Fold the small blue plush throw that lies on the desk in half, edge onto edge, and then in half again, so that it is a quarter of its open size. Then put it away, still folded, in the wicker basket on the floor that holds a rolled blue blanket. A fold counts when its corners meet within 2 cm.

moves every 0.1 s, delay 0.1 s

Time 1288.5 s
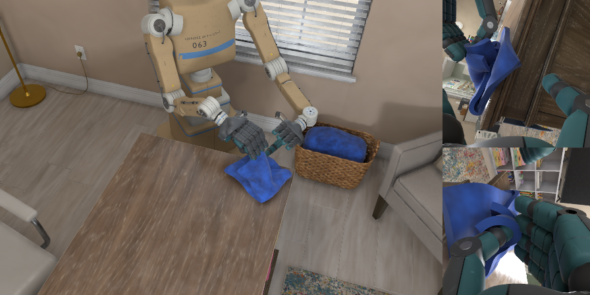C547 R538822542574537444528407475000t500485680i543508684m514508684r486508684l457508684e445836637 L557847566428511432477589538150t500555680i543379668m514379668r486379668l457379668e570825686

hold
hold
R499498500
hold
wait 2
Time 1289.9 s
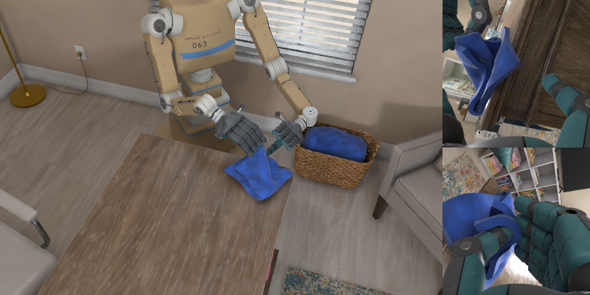C547 R536817543577533445507411455000t500486680i543508684m514508684r486508684l457508684e441837636 L557847565428511432477589538150t500555680i543379668m514379668r486379668l457379668e570825686

R493499509504501494500
R494499509503501495500
R497499506502501497500
R499499502
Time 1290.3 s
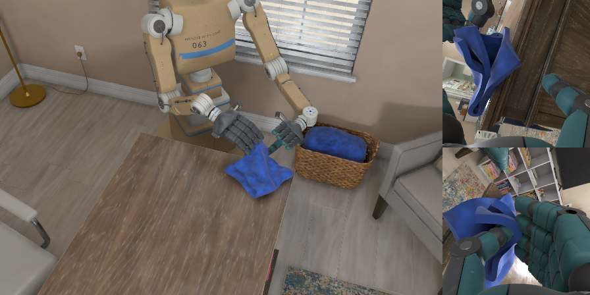C547 R534817546578530445500413451000t500486680i543508684m514508684r486508684l457508684e439839639 L557847566428511432477589538150t500555680i543379668m514379668r486379668l457379668e570825686

hold
hold
hold
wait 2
L497498489502498501500
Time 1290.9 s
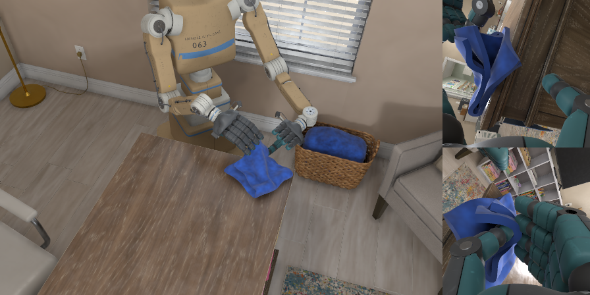C547 R534817546578530445499413451000t500486680i543508684m514508684r486508684l457508684e439839639 L557847565428511432477589538150t500555680i543379668m514379668r486379668l457379668e570825686

L494498477505497502500
L492497472507497502500
R499498501 L493497474507497501500
L492495480504498500500
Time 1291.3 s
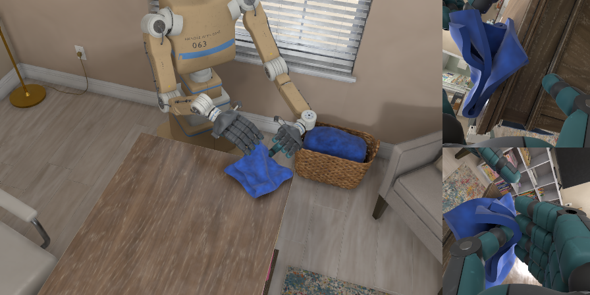C547 R534817546578530445499413451000t500486680i543508684m514508684r486508684l457508684e439839639 L555847554430514430472585545150t500555680i543379668m514379668r486379668l457379668e569816675

L491494485502498499500
L491494488502498499500
L490492488502498500500
L491488491
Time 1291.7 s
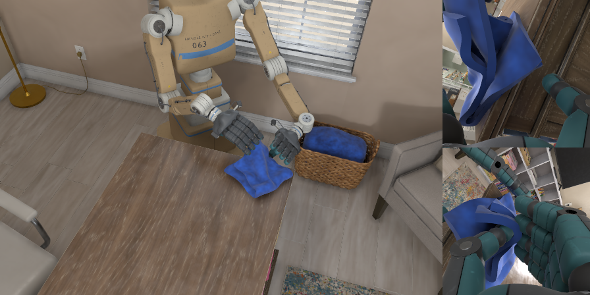C547 R533817546578530445499413451000t500486680i543508684m514508684r486508684l457508684e439839639 L551845547432517429471583547150t500555680i543379668m514379668r486379668l457379668e566811669

L493484496501501501500
L496482500
L498482503500501501500
L499484505500501501500
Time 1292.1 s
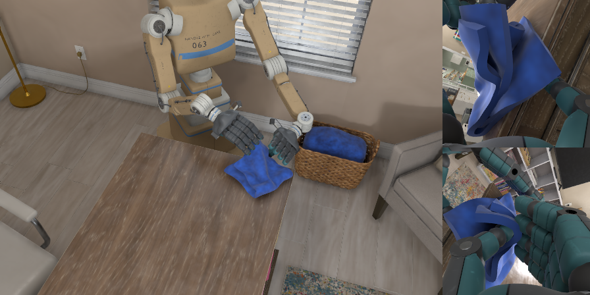C547 R533817546578530445499413451000t500486680i543508684m514508684r486508684l457508684e439839639 L549840545431516430471582548150t500555680i543379668m514379668r486379668l457379668e566810667

L499483504499501501500
L499484503499501501500
L499484503499501502500
L499483502
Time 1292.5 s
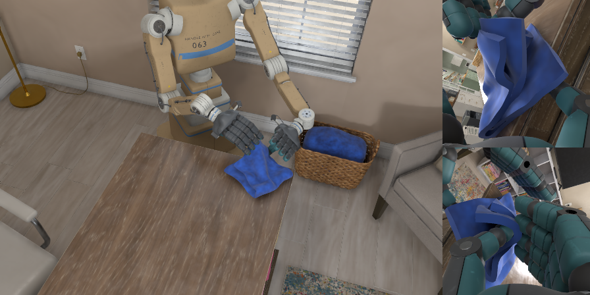C547 R533817546578530445499413451000t500486680i543508684m514508684r486508684l457508684e439839639 L550834545429515431470582548150t500555680i543379668m514379668r486379668l457379668e567810668

L499484502500501501500
L499485503500501501500
L499486503
L498491503
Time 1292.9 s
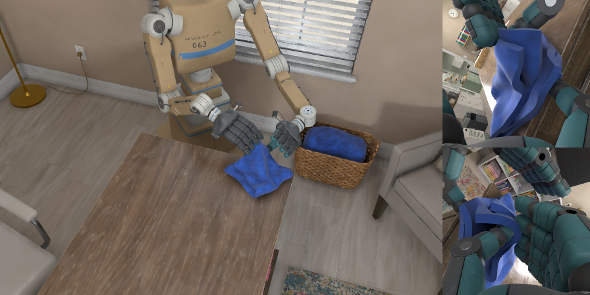C547 R533817546578530445499413451000t500486680i543508684m514508684r486508684l457508684e439839639 L550828545428514431469582549150t500555680i543379668m514379668r486379668l457379668e568809668

hold
hold
hold
R504493500504502496500
R508488498507503492500
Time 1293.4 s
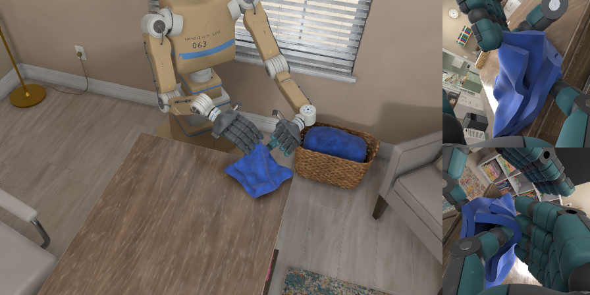C547 R534817546578530445499413450000t500486680i543508684m514508684r486508684l457508684e440838639 L550828545428514431469582548150t500555680i543379668m514379668r486379668l457379668e568810668

R511491499506502494500
R512497501503500497500
R512499501501500497500
R511500501 L499497502
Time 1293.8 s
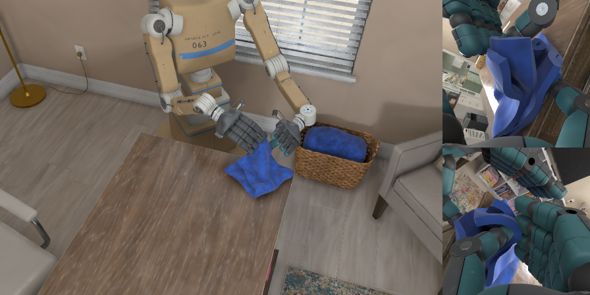C547 R539815545579528446491418444000t500486680i543508684m514508684r486508684l457508684e444837638 L550828545428514431469582548150t500555680i543379668m514379668r486379668l457379668e568810668

R506504501498499499500 L499493502
R501508500494498500500 L499490501
R498512499493498500500 L499489500
R498511499492498501500 L499489500
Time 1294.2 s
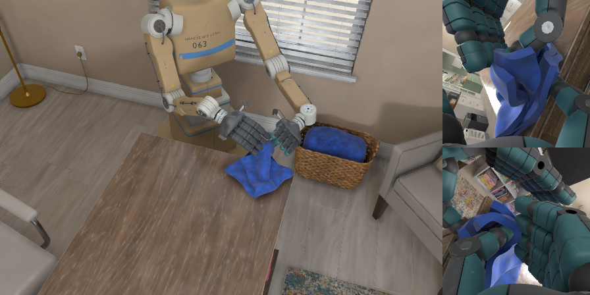C547 R541818545580524446491415448000t500486680i543508684m514508684r486508684l457508684e444838641 L550825544428514432469582548150t500555680i543379668m514379668r486379668l457379668e568809668

R496508498491498502500 L500491501
R493505497489498503500 L500494502
R492504496488498503500 L500495503
R492505495488498503500 L500495503
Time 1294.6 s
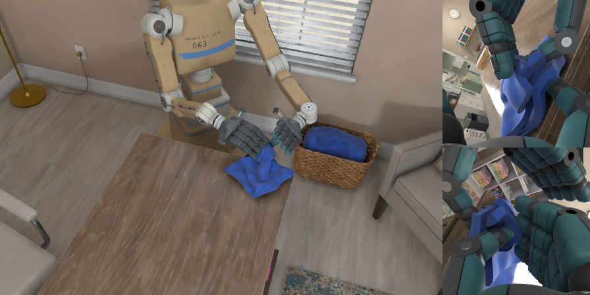C547 R539822543581519445495408462000t500486680i543508684m514508684r486508684l457508684e440840642 L550823544428514432469582548150t500555680i543379668m514379668r486379668l457379668e569808668

R492505495488498503500 L500495502
R492504496488498503500
R495501498493499502500 L499496502
hold
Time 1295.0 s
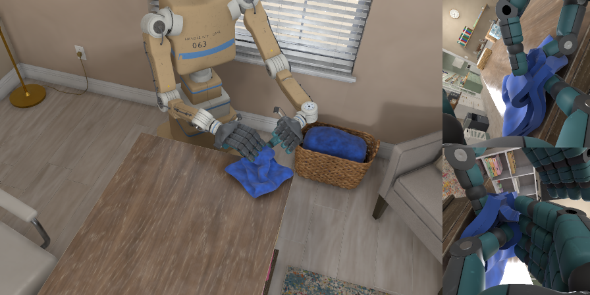C547 R536824541582513444501403478000t500486680i543508684m514508684r486508684l457508684e437841643 L550822543428514432469582548150t500555680i543379668m514379668r486379668l457379668e569808667

R500498501
hold
hold
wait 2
R500498502499499500500
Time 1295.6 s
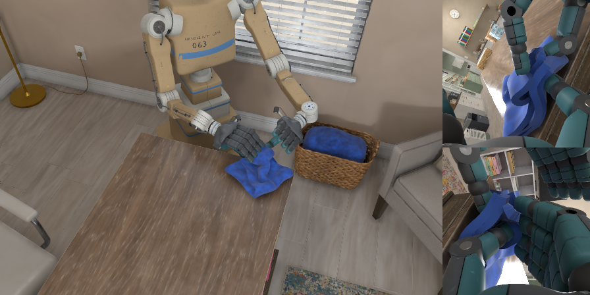C547 R536824541582514444501402478000t500486680i543508684m514508684r486508684l457508684e437841643 L550822543428514432469582548150t500555680i543379668m514379668r486379668l457379668e569808667

hold
R500499501
hold
hold
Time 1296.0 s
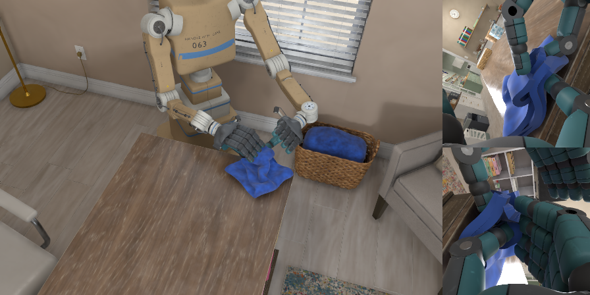C547 R536824541582513445501402479000t500486680i543508684m514508684r486508684l457508684e436841642 L550822543428514432469582548150t500555680i543379668m514379668r486379668l457379668e569808667

R498490504501500502500 L498500503
R496483506502500503500 L498503504
R495480506502499504500 L498504504
R496482507503498504500 L498504504
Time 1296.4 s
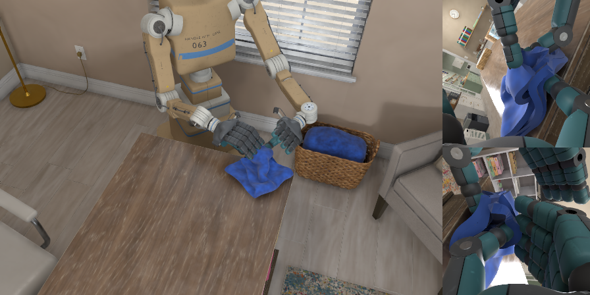C547 R534819543582518446505403476000t500486680i543508684m514508684r486508684l457508684e436840641 L550824544428514432469582548150t500555680i543379668m514379668r486379668l457379668e569808668

R496483508504498504500 L498504504
R496485510505499505500 L498504504
R496486511505499505500 L498503504
R496487511505498504500 L498503504
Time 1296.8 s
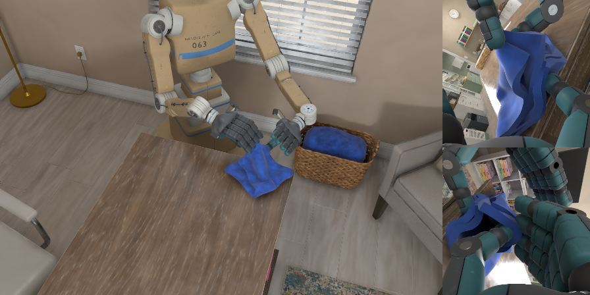C547 R533814546582527449512406469000t500486680i543508684m514508684r486508684l457508684e435838636 L550826544428514432469582548150t500555680i543379668m514379668r486379668l457379668e568809668

R497492507
R499496503501499501500
hold
hold
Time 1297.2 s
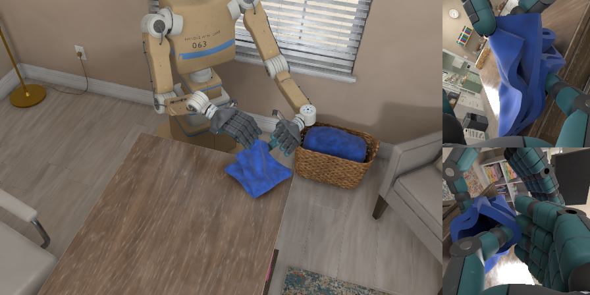C547 R532812548582530451515407467000t500486680i543508684m514508684r486508684l457508684e435837634 L550827545428514432469582548150t500555680i543379668m514379668r486379668l457379668e568809668

hold
R500498501
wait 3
L500498506498500500500
L501499509497500501500
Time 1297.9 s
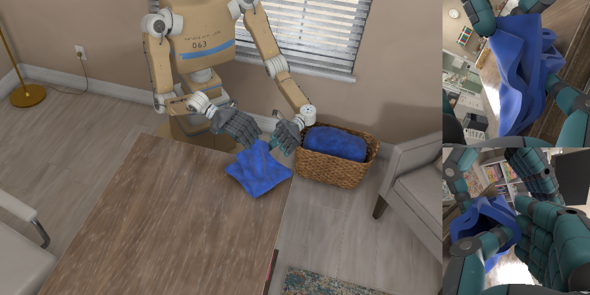C547 R532812548582530451515407467000t500486680i543508684m514508684r486508684l457508684e435837634 L550827545428513432469582548150t500555680i543379668m514379668r486379668l457379668e568810669

L503500510497500501500
L503499510497501501500
L502499510497501501500
L502500509497500501500
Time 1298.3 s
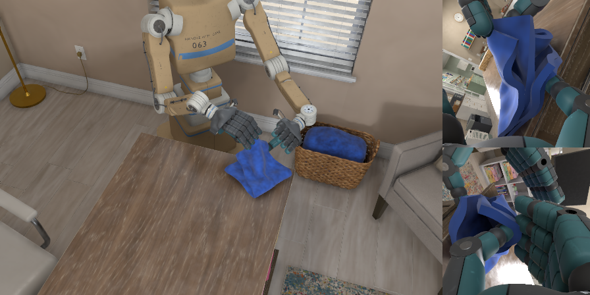C547 R532812548582530451515407467000t500486680i543508684m514508684r486508684l457508684e435837634 L551828548428509431468584545150t500555680i543379668m514379668r486379668l457379668e569813672

L501504508498500501500
L501508508
L500510507
L500510507
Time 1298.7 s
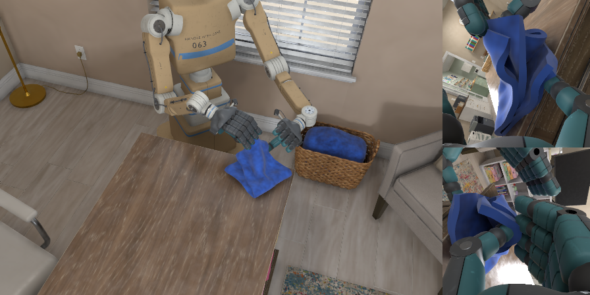C547 R532812548582530451515407467000t500486680i543508684m514508684r486508684l457508684e435837634 L552831551428507431468585542150t500555680i543379668m514379668r486379668l457379668e569815673

L500511505
L500513502
L499514501501500499500
L500513501
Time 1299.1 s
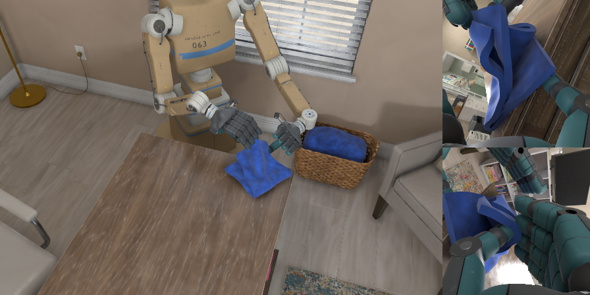C547 R532812548582530451515407467000t500486680i543508684m514508684r486508684l457508684e435837634 L553838551428507431468585542150t500555680i543379668m514379668r486379668l457379668e569813671

L505513504
L510511507501499499500
L511509510e506470483
L509507511501499498500e505481490
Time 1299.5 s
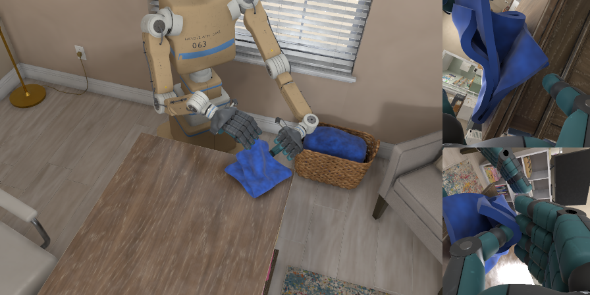C547 R532812548582530451515407467000t500486680i543508684m514508684r486508684l457508684e435837634 L556845552428508431468584543150t500555680i543379668m514379668r486379668l457379668e570804666

L505501509e503496501
L500500509e501503502
L498496506e500498499
Le500496497
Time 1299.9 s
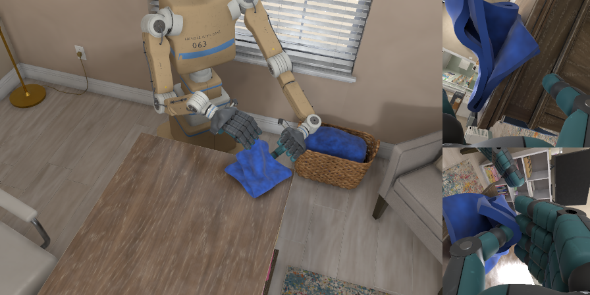C547 R532812548582530451515407467000t500486680i543508684m514508684r486508684l457508684e435837634 L559847553429510430469585543150t500555680i543379668m514379668r486379668l457379668e571805667

Le500496497
Le499496497
Le499496498
hold
R502497500500500501500
R509491495501501502500
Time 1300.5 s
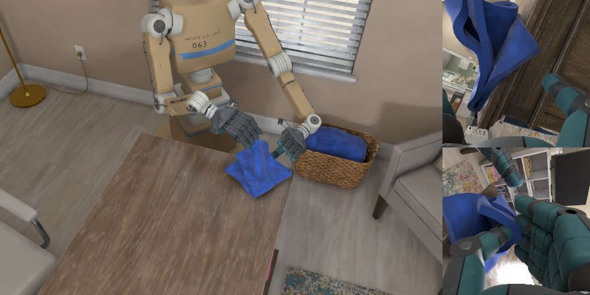C547 R532812548582531451515407467000t500486680i543508684m514508684r486508684l457508684e435836634 L559847553429510430469585544150t500555680i543379668m514379668r486379668l457379668e571805666

R516485491502501503500
R518484490502501504500
R517485489502501504500
R517487488502502504500
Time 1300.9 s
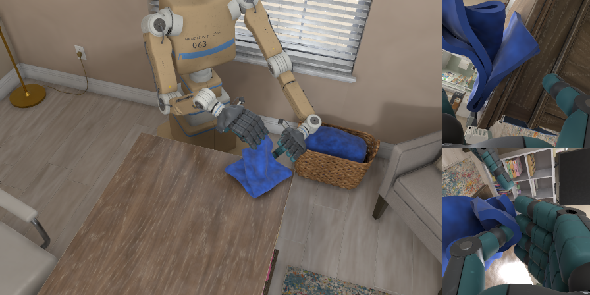C547 R540806543579536451519409464000t500486680i543508684m514508684r486508684l457508684e444830626 L559847553429510430469585544150t500555680i543379668m514379668r486379668l457379668e571804666

R518490488502503504500
R519491488502503504500
R517493488502502504500
R514499487502501504500
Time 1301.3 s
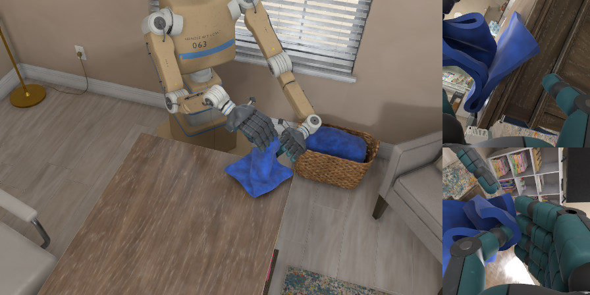C547 R548804536575543450524412460000t500486680i543508684m514508684r486508684l457508684e453821621 L559847553429510430469585543150t500555680i543379668m514379668r486379668l457379668e571804666

R509504489502501503500
R504503495
hold
R498498502500500500500
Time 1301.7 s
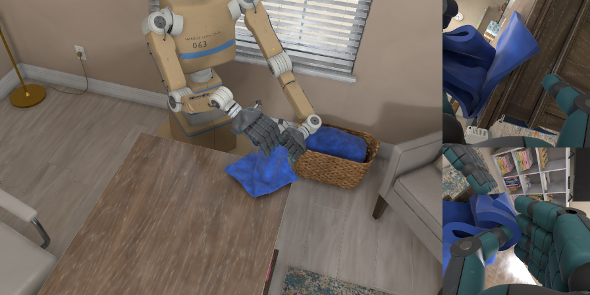C547 R551805533573546450526413458000t500486680i543508684m514508684r486508684l457508684e456818619 L559847553429510430469585544150t500555680i543379668m514379668r486379668l457379668e571804666

hold
hold
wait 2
R499498500
hold
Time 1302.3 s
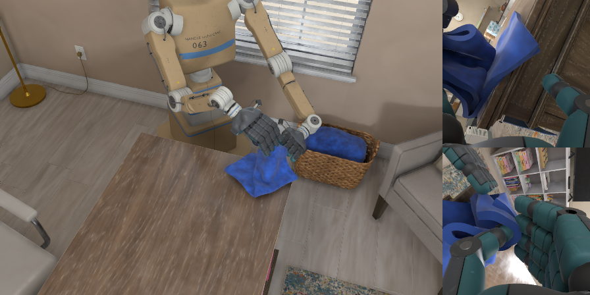C547 R551805533573546450526413458000t500486680i543508684m514508684r486508684l457508684e456818618 L559847553429510431469585544150t500555680i543379668m514379668r486379668l457379668e571804666

hold
R489500493493496505500
R478501485486492510500
R473502482483490511500
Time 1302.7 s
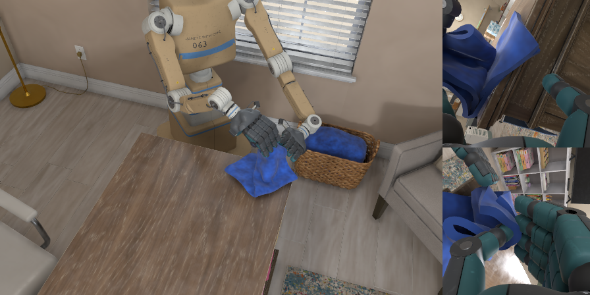C547 R546806530573547450535412468000t500486680i543508684m514508684r486508684l457508684e452818616 L559847553429510431469585543150t500555680i543379668m514379668r486379668l457379668e571804666

R474502483484490510500
R476507484488492507500
R478511485492494503500
R479513486493495502500
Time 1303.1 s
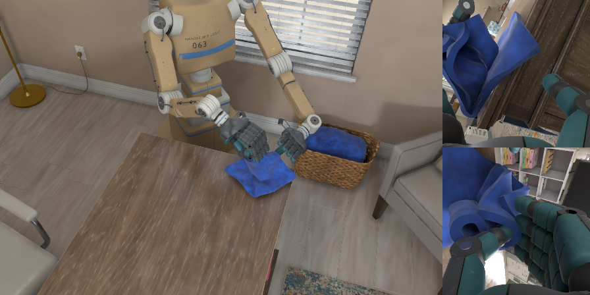C547 R536810522574545450547412490000t500486680i543508684m514508684r486508684l457508684e442818613 L559847553429510431469585544150t500555680i543379668m514379668r486379668l457379668e571804666

R479514488494496501500
R484517493500500497500
R490519500506504493500
R499512508510507491500
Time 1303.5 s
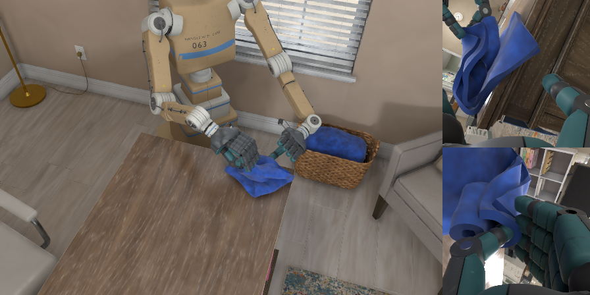C547 R529817519576542451543410491000t500486680i543508684m514508684r486508684l457508684e434821614 L559847553429510431469585544150t500555680i543379668m514379668r486379668l457379668e571804666

R506503513513508490500
R509496515513509490500
R508497516513509491500
R507495519512507491500
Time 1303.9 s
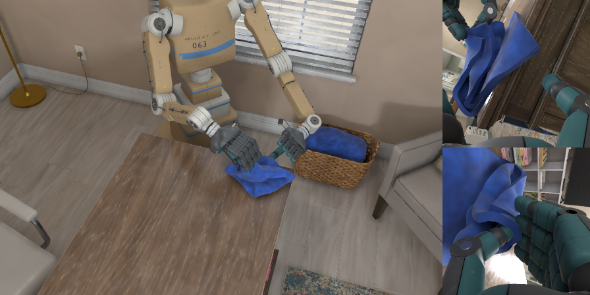C547 R532818524576540449527409468000t500486680i543508684m514508684r486508684l457508684e436825619 L559847553429510431469585544150t500555680i543379668m514379668r486379668l457379668e571804666

R506493520510506491500
R505493521509505491500
R505493521508504491500
R505494520506503493500
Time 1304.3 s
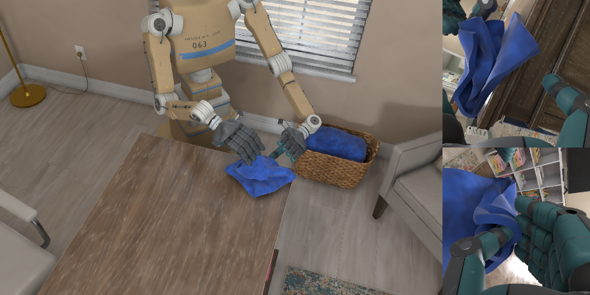C547 R534816533577537448511412454000t500486680i543508684m514508684r486508684l457508684e438830625 L559847553429510431469585544150t500555680i543379668m514379668r486379668l457379668e571804666

R504495519504501495500 L497495506
R504496519503500496500
R503496517502500496500
R502496511
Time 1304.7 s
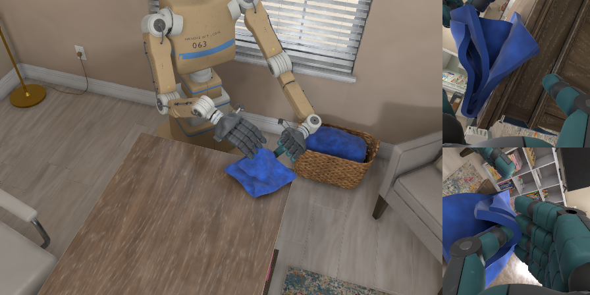C547 R536815541579534449504414449000t500486680i543508684m514508684r486508684l457508684e440833631 L559847553429510431469585544150t500555680i543379668m514379668r486379668l457379668e571805667

hold
hold
hold
hold
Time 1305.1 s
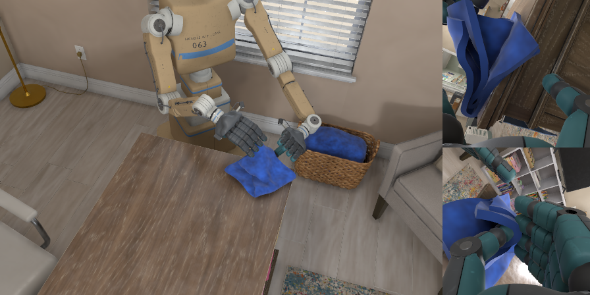C547 R536814541579534449504414449000t500486680i543509684m514509684r486509684l457509684e440834631 L559847553429510431469585544150t500555680i543379668m514379668r486379668l457379668e571805667

hold
Ri500497498m500497498r500497498l500497498
hold
hold
Rt500513495i500495498m500495498r500495498l500495498
Ri500495497m500495497r500495497l500495497
hold
hold
Ri500493497m500493497r500493497l500494497
Rl500493497
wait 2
Rt500493500
hold
Rt500493500
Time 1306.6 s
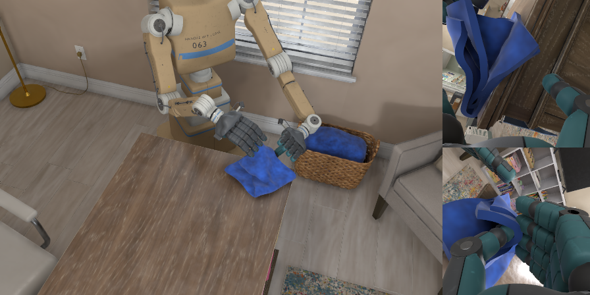C547 R536814541579534449504414449000t500483680i543508683m514508683r486508683l457508683e440834631 L559847553429510431469585544150t500555680i543379668m514379668r486379668l457379668e571805667

Rt500494500i500495497m500495497r500495497l500495497
hold
Ri500496498m500496498r500496498l500496498
Ri500496498m500496498r500496498l500496498
Ri500497498m500497498r500497498l500497498
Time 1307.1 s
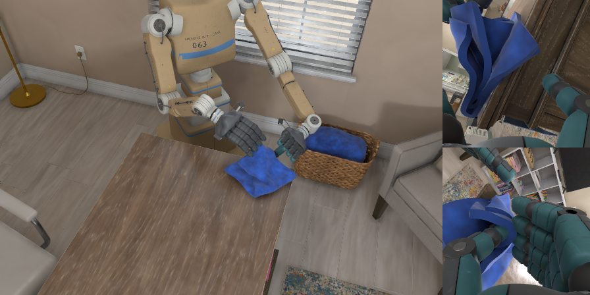C547 R536814541579534449504414449000t500476681i543502679m514502679r486502679l457502679e440834631 L559847553429510431469585544150t500555680i543379668m514379668r486379668l457379668e571805667

hold
Ri500498498m500498498r500498498l500498498
Ri500498498m500498498r500498498l500498498
Ri500497498m500497498r500497498l500497498
Ri500497498m500497498r500497498l500497498
Ri500493496m500493496r500493496l500493496
Ri500492496m500492496r500492496l500492496
Ri500492496m500492496r500492496l500492496
Ri500493496m500493496r500493496l500493496
hold
